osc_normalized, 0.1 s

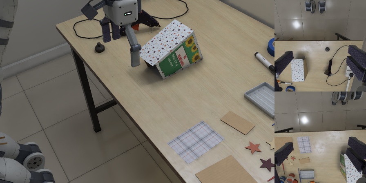R 393 -344 302, -8 0 -100, 5 100 0, 120. L 339 59 388, 0 0 -100, 0 100 0, 120. Camera 131 -944 760, 32 67 -67, 86 -51 -10

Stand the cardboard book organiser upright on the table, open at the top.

[-0.007, -0.016, -0.107, -0.023, 0.076, -0.033, -1.00, 0.000, 0.000, 0.000, 0.000, 0.000, 0.000, -1.00]
